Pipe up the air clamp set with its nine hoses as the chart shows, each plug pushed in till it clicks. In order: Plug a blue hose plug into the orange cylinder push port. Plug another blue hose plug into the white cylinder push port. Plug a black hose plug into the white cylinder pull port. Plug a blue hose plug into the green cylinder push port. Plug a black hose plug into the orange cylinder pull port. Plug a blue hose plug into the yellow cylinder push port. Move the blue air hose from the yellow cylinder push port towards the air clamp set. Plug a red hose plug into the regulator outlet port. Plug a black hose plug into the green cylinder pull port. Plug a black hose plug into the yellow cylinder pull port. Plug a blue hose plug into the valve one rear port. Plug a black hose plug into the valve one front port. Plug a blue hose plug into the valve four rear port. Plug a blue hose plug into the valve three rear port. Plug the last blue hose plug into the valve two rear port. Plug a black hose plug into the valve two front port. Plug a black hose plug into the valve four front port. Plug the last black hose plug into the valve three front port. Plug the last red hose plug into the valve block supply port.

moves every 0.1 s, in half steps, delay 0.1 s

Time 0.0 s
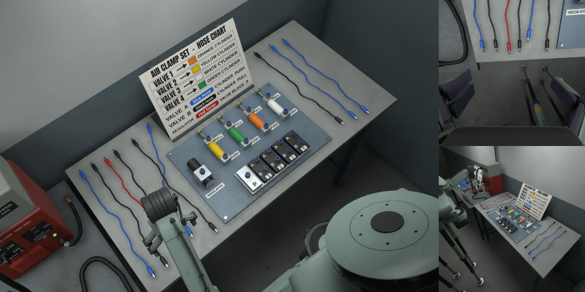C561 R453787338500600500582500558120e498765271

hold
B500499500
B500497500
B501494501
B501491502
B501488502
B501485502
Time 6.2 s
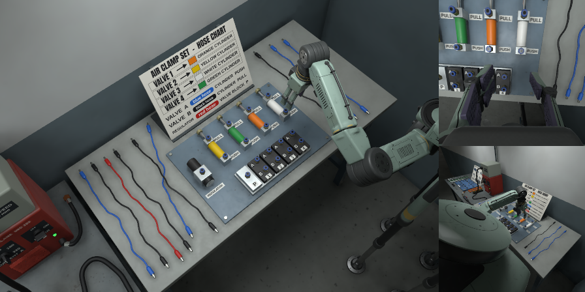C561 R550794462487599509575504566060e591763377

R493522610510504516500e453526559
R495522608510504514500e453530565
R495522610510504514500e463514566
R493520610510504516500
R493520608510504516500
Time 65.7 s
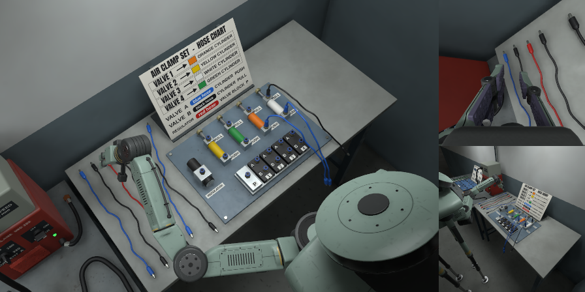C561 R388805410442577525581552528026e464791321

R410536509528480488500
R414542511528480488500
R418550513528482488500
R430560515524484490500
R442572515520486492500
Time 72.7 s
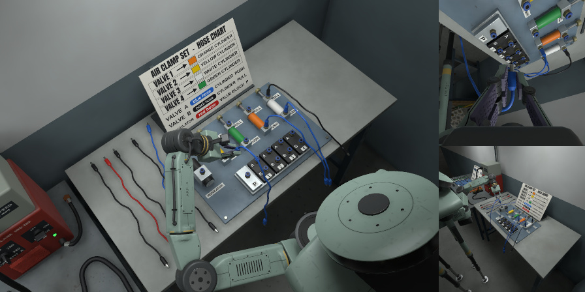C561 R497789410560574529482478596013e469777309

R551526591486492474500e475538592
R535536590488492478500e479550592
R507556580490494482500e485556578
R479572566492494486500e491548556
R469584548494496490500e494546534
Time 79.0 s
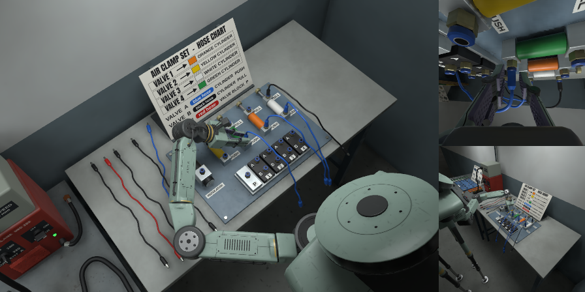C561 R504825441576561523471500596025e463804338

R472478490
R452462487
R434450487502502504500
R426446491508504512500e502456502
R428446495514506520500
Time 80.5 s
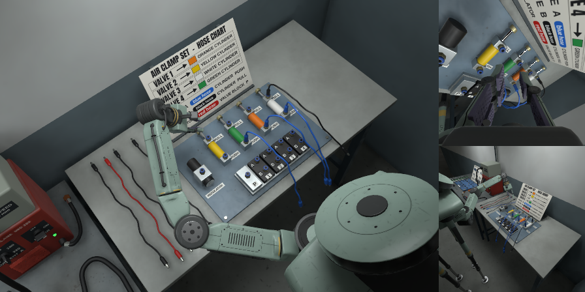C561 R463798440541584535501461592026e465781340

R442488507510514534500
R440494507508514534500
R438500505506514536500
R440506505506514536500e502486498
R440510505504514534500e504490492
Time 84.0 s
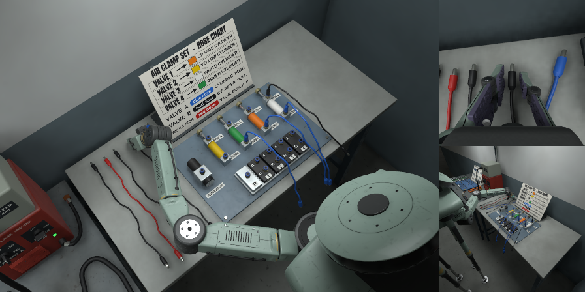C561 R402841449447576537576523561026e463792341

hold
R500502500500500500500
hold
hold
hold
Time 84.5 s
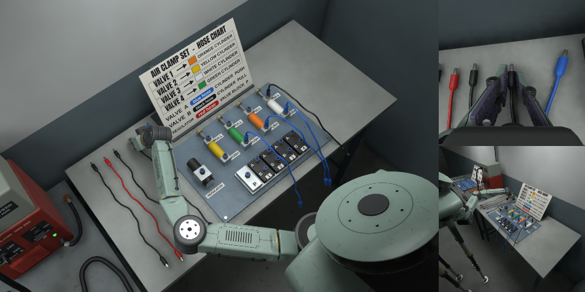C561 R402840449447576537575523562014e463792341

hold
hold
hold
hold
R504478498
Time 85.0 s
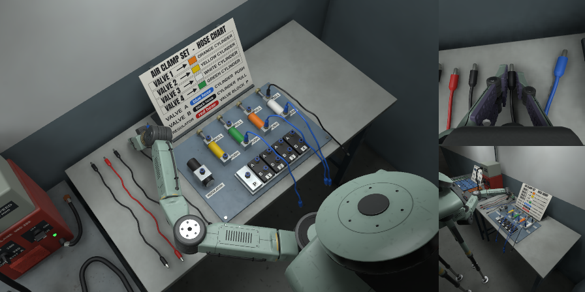C561 R402840449447576536575523562014e463792341

R508448492
R514418484502498498500e504458484
R522404476504498496500e506448476
R532406464504496490500e510450460
R541414455506494484500e509460454
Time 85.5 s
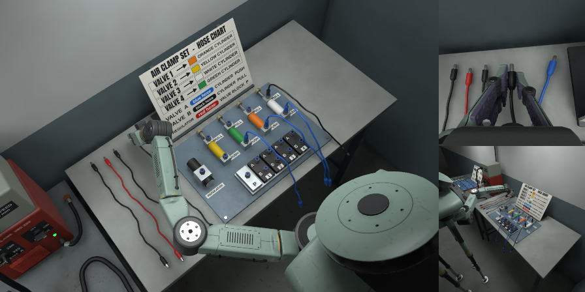C561 R405826446447576537575521563014e464785337

R553426445510492480500e511468438
R561438437512490476500e513476428
R567452429512488472500e515484424
R571462427512488470500e515492428
R573472425512488470500e517500426
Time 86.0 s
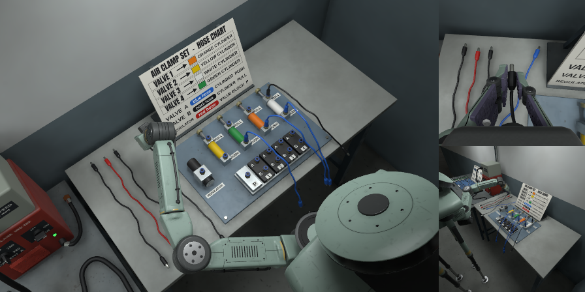C561 R419807430459582541572501570014e467777320

R575476423510486470500e521504424
R575478423508486468500e523504430
R575476423508486468500e527504430
R575476425508486468500e529506432
R577476427508486468500e529512436
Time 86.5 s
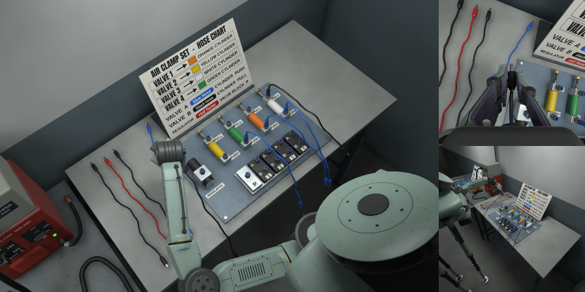C561 R437801412474586544561479577014e473777300

R585476433506486468500e531506442
R593476443504486468500e529504450
R600478465504486468500e524498466
R604480485502486466500e516492480
R604484509502486466500e506482500
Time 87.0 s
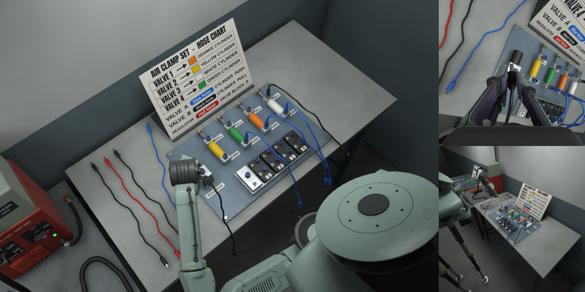C561 R459794394492588546542461582014e480778285

R602486531502486466500e498476514
R599488549500486466500e488472532
R595488561500486466500e483470546
R591490567498486468500e481466552
R591490569498486468500e477472558
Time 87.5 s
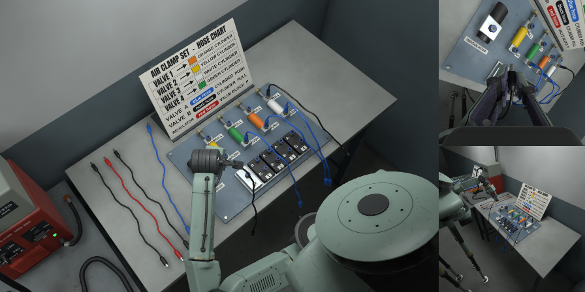C561 R488790402513588547515452586014e480771290

R589490571498486468500e465494572
R585490571498486468500e463504580
R585490575496486466500e461512590
R583488575494486466500e471502590
R579488577494486468500e475506596
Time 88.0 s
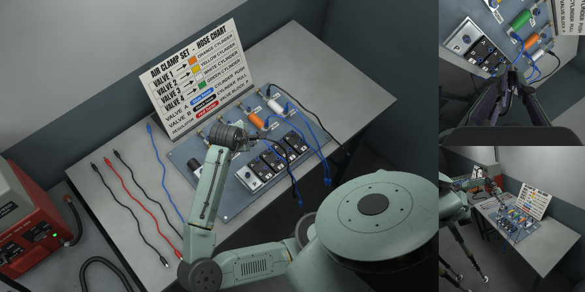C561 R512787420531583546490455589014e472768309

R571488581494488470500e479510600
R555490591492488470500
R535492600490488470500
R501494602490488470500
R467498600492488472500
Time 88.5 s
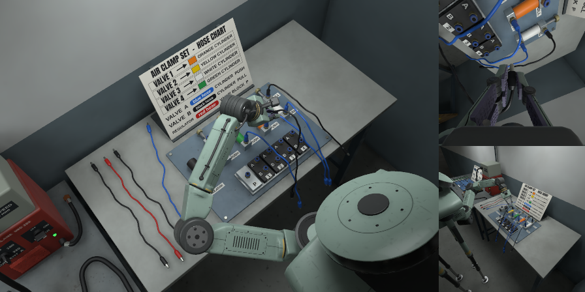C561 R528785439547577543472467590014e469768336

R443506591492488474500e499530572
R431514585490490474500e501534566
R431530577490490474500e501542564
R437550569490492476500e503546558
R451576553490492482500
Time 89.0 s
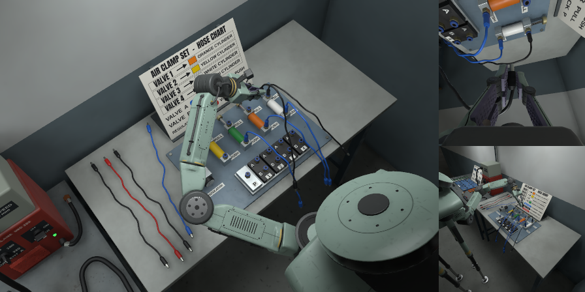C561 R516787466563567539457488589014e469777357

R468594534492494486500
R480600520496496490500
R488596510496498494500e492552500
R494582504
R498560500
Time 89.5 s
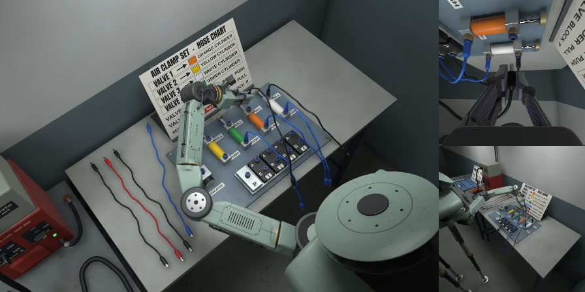C561 R508811475570561537453500588014e468792364

R498534500
hold
hold
hold
hold
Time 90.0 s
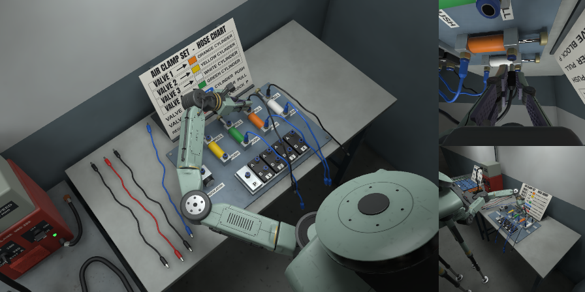C561 R508819475569562537452501588014e468796363

hold
hold
R500498500
hold
R500498500
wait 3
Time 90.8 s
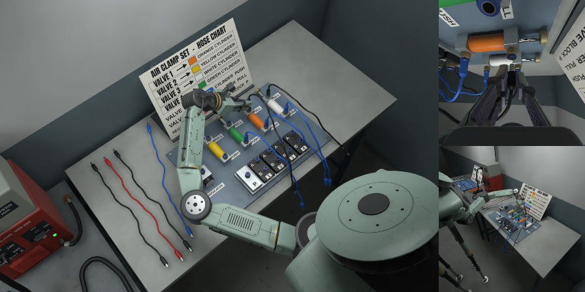C561 R508819475569562537452501588014e468796363

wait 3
R500504500
R502508500
R502510500
R500508500
R500508500500500502500
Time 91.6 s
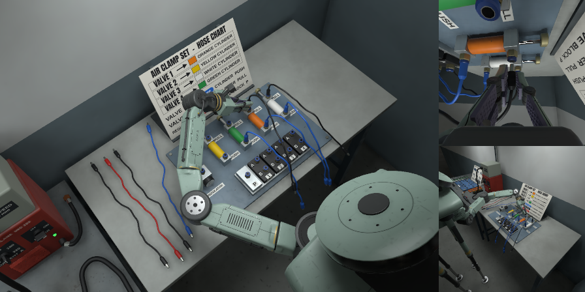C561 R508820475569562537452501588014e468797363

R500510500
R500510500
R500510500
R500510500
R500512500
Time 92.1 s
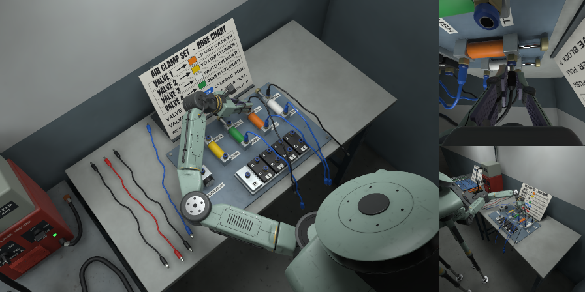C561 R508822475569562537452500588014e468798363

R500514500
R500514500
R500514500
R500516500
R500518500
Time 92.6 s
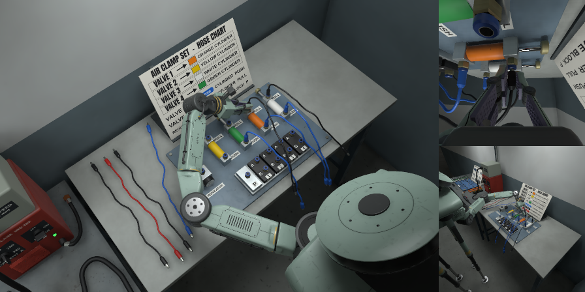C561 R508824475569561538452500588014e467800363

R500522500
R500522500e498500498
R500520500e500498498
R500524500e500500500
R500528500
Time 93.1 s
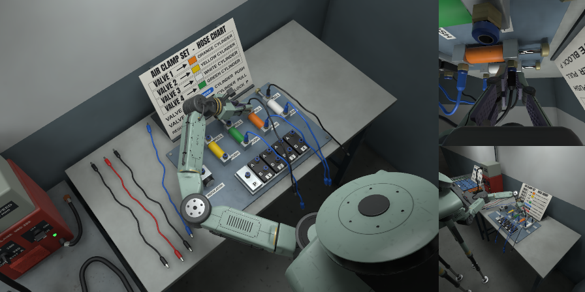C561 R508825475570561538452499588014e467800362

R500502502498500502500
hold
hold
hold
hold
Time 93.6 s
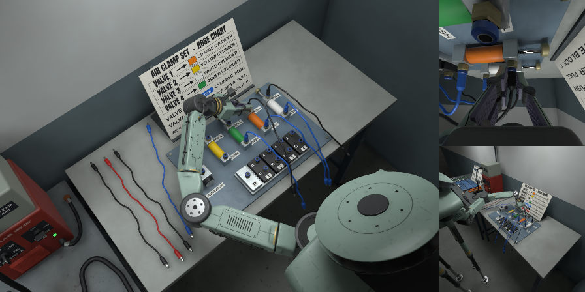C561 R508825475569561538452500588014e467800362

hold
R500502500498500502500
R500500500
hold
hold
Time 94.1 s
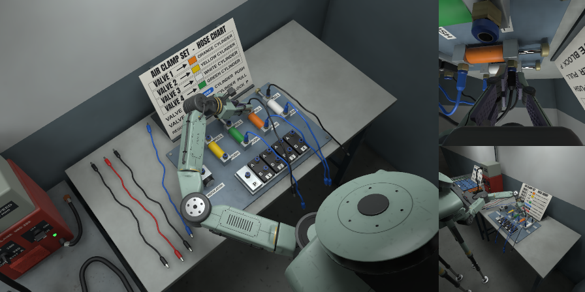C561 R508825475569562538452500588014e467800362

hold
hold
hold
hold
hold
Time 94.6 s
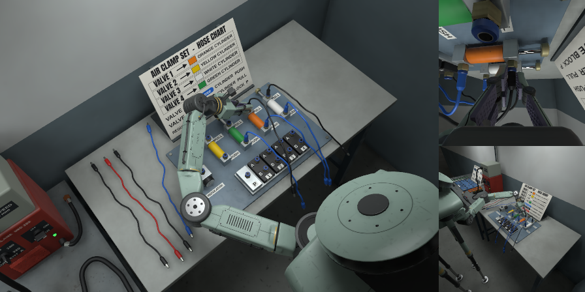C561 R508825475569562538452500588014e467799362

hold
hold
hold
hold
hold
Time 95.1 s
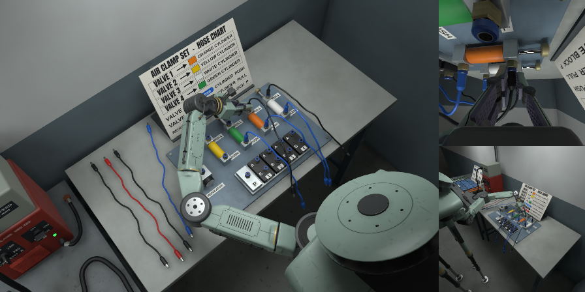C561 R508825475569562538452500588014e467799362

hold
hold
hold
hold
hold
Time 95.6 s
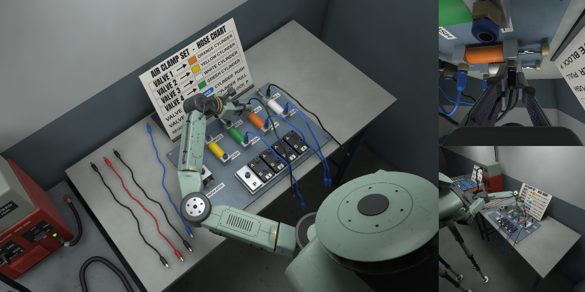C561 R508825475569562538452500588014e467799362

hold
hold
hold
hold
hold
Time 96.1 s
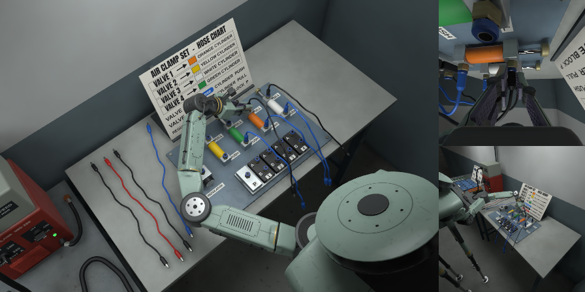C561 R508825475569562538452500588014e467799362

hold
hold
hold
hold
hold
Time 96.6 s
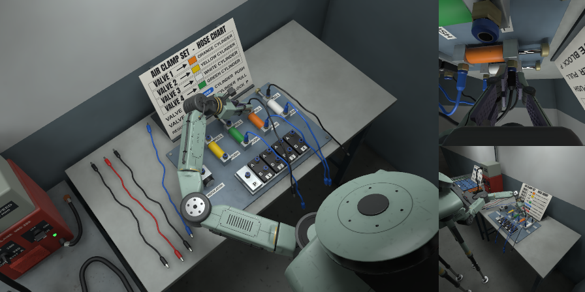C561 R508825475569562538452500588014e467799362

hold
hold
R500500500500500500514
R500500500500500500511
hold
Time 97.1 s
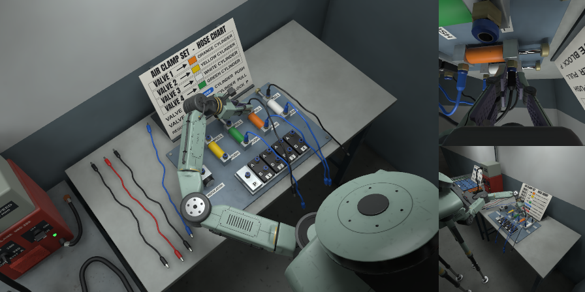C561 R508825475569562538452500588018e467799362

hold
R498496498
R484484490
R466468478
R446452465498498500500
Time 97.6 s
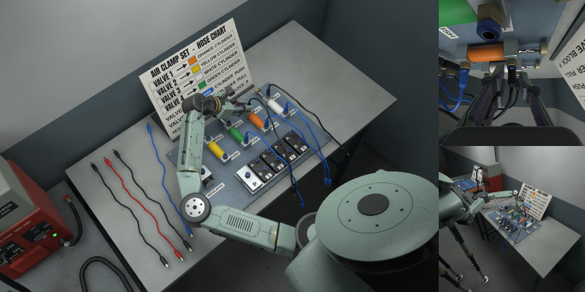C561 R506823474569562538452500588025e467799362

R437442455496494500500e492464462
R435438447490484502500
R439442443486474502500
R443444443484468502500
R445448443484466502500e501444430
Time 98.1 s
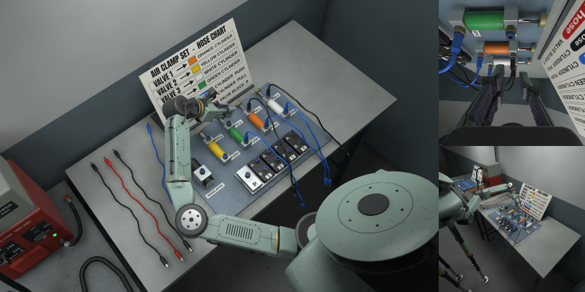C561 R490808461562566542440505580025e465790350

R445450443484464502500e507440428
R443456443484464500500e511444432
R439464447486464500500
R429470449488462500500
R425478457490464498500
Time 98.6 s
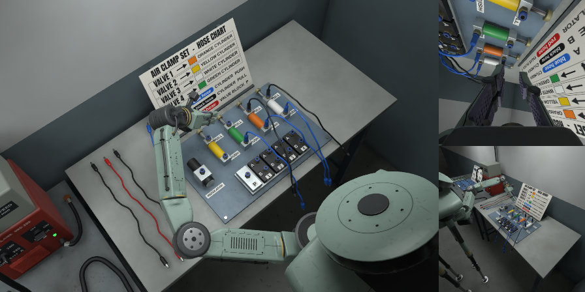C561 R474796446545573551417514554025e466775331

R422484461490464498500e514470464
R418494467490464498500e516472468
R414500471492462500500e512478476
R412508477494462498500e510484482
R412512483496462498500e506488490
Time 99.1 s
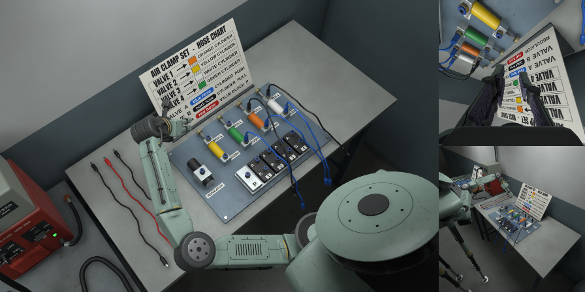C561 R452794437527577558404518521025e469768322

R412518489496460498500
R416522495498462498500
R418530505500462498500
R420538517500460498500
R430550537500464498500e494506534
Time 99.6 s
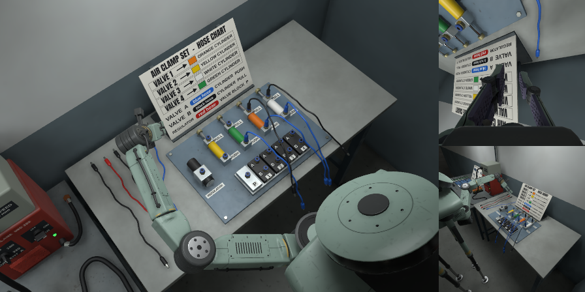C561 R429800436508578562403522486025e470768321

R443560557502470498500e491512550
R453570569502480500500
R461578574
R471582572
R479582570
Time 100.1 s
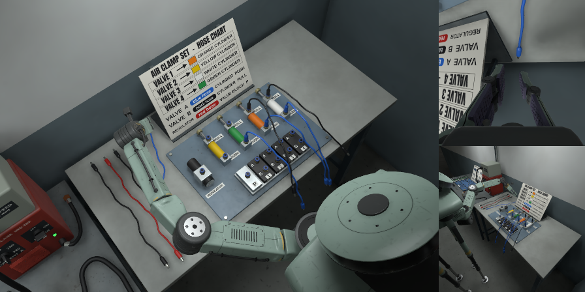C561 R416815450498577563408523469025e467774336

R487572560
R493560548
R496534528
hold
hold
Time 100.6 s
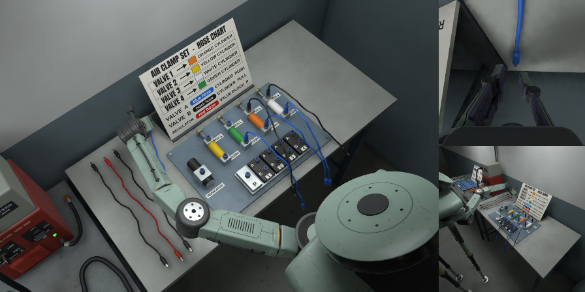C561 R412832464498577563408523469025e466786351

hold
R500516500500498500500e500498498
R500532502
R500536502
R502532500
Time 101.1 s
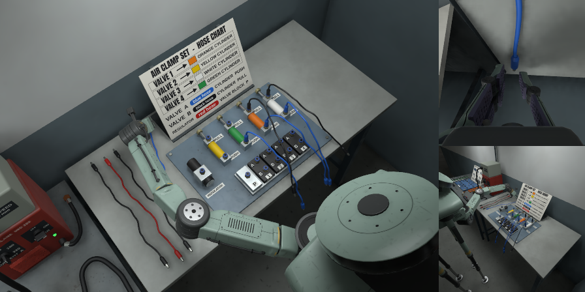C561 R412836464497577564408523468025e466786351

R500524500
R500516500
R500508500
hold
hold
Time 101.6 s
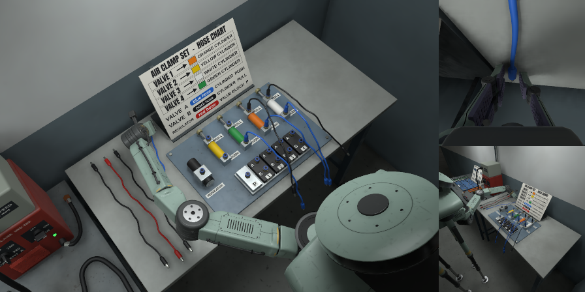C561 R412840464497577564408523468025e465789351

R500500500500500500475
hold
hold
hold
hold
hold
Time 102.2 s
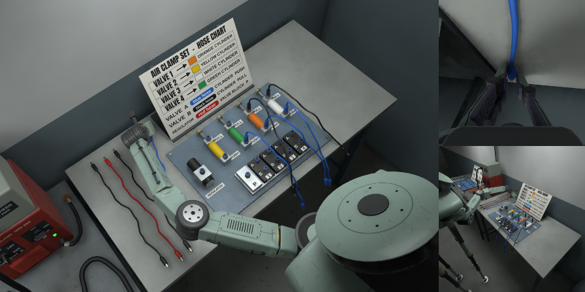C561 R412840464497577564408523468014e465789351

hold
hold
hold
hold
R502478486
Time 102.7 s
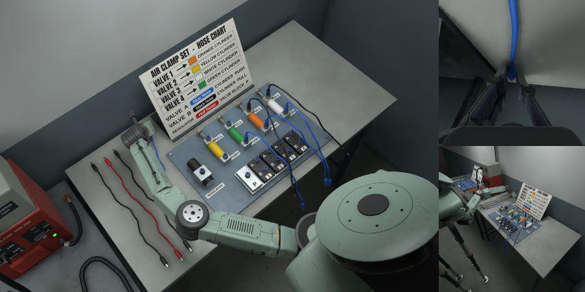C561 R412840464497577564408523468013e465789351

R506454470500502502500
R509430454500508506500e501454448
R513422446500516512500
R513430446500522518500
R513446450500528522500
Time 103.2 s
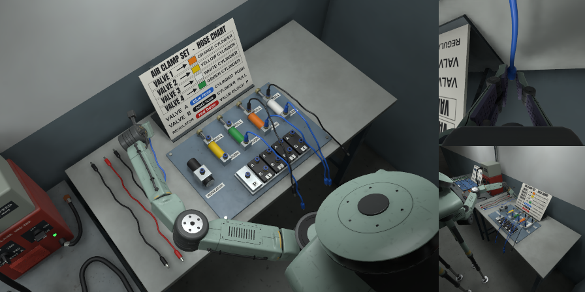C561 R414826454496577564405516475013e465781340

R513458458500530522500
R514464462500532522500
R514466462500530524500
R514468460502530524500e507490454
R516470460502530524500
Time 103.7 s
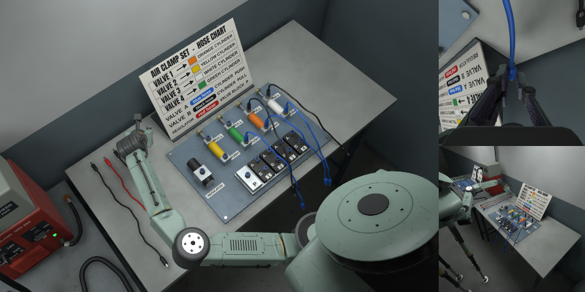C561 R418815443497575566400494501013e466777327

R518472462500530524500
R518474460500530524500
R518474460500530524500
R520476460500528524500
R524478460500528524500
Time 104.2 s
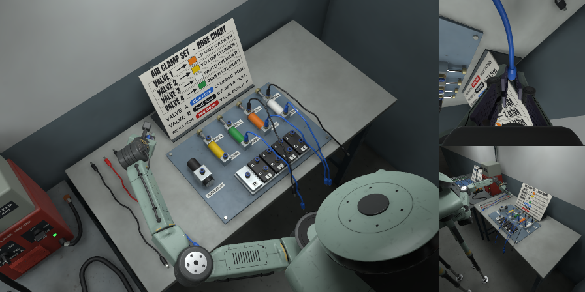C561 R422808433498574568407474525013e468777314

R526478460502528524500e513502456
R526478462502530526500
R528480462500530526500
R530482464500528526500
R530482464500528526500
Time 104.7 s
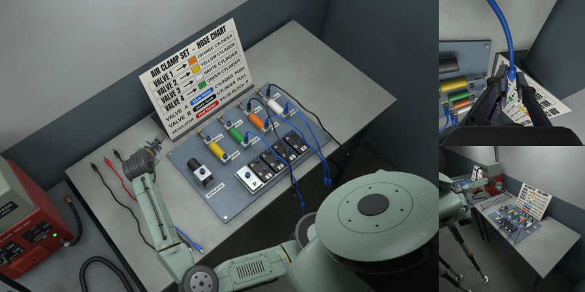C561 R429802421498572569427451549013e471778302

R530484464500528526500e516510462
R532486464502528524500e516510464
R536486464502528524500
R536488466500528526500
R536490468500528526500
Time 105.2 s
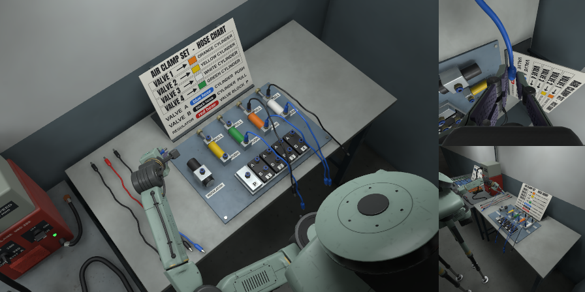C561 R437798411499570571455436562013e476781291

R538490468500528526500
R538490468500528526500e520516466
R538490470502528526500e520516468
R542490469502528526500
R542492471500526526500
